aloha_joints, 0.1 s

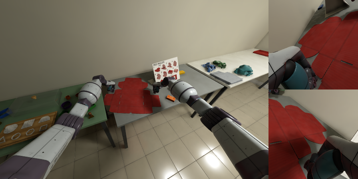R joints 66 30 -53 57 64 -48 -15, 897 -240 807, -1 0 -100, 87 49 0, 0, tips 44 65 106, 27 51 150, 9 55 93. L joints 60 18 -23 52 46 -60 -30, 911 247 809, -1 1 -100, -86 52 2, 0, tips 30 -54 100, 26 -60 154, 8 -54 93. Torso joints 532. Base. Head 0 42. Camera 157 0 1516, 74 0 -67, 0 -100 0
[1.054, 0.321, -0.404, 0.908, 0.796, -1.048, -0.516, 0.00, 0.030, -0.054, 0.100, 0.026, -0.060, 0.154, 0.008, -0.054, 0.093, 1.160, 0.521, -0.925, 0.994, 1.123, -0.841, -0.269, 0.00, 0.044, 0.065, 0.106, 0.027, 0.051, 0.150, 0.009, 0.055, 0.093, 0.532, 0.000, 0.000, 0.000, -0.002, 0.735]

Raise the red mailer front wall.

[1.056, 0.317, -0.403, 0.882, 0.800, -1.030, -0.534, 0.00, 0.030, -0.055, 0.100, 0.026, -0.059, 0.154, 0.008, -0.054, 0.093, 1.162, 0.513, -0.935, 0.971, 1.131, -0.822, -0.283, 0.00, 0.033, 0.057, 0.102, 0.026, 0.059, 0.154, 0.009, 0.055, 0.093, 0.533, 0.000, 0.000, 0.000, -0.002, 0.735]
